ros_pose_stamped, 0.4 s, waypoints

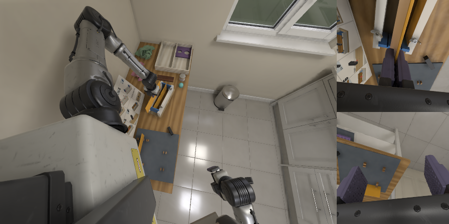R 357 -130 1190, 0 0 -100, 0 -100 0, 94. L 216 490 1073, -1 0 -100, 75 -67 0, 3. Base. Head 70 69. Camera 179 52 1807, 12 34 -93, 94 -34 0
right_pose: {position: {x: 0.3569, y: -0.1302, z: 1.1903}, orientation: {x: -1.000, y: 0.000, z: 0.000, w: 0.000}}
right_gripper: {position: 0.0940}
left_pose: {position: {x: 0.2165, y: 0.4897, z: 1.0734}, orientation: {x: -0.913, y: -0.408, z: 0.003, w: 0.000}}
left_gripper: {position: 0.0027}
base: {forward: 0.0000, left: 0.0000, turn_left: 0.000}
head: {pan: 1.223, tilt: 1.201}

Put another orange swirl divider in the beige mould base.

right_pose: {position: {x: 0.3569, y: -0.1301, z: 1.1903}, orientation: {x: -1.000, y: 0.000, z: 0.000, w: 0.000}}
left_pose: {position: {x: 0.2620, y: 0.5424, z: 1.0549}, orientation: {x: -0.919, y: -0.393, z: -0.001, w: 0.000}}
left_gripper: {position: 0.0004}
base: {forward: 0.0000, left: -0.0001, turn_left: 0.000}
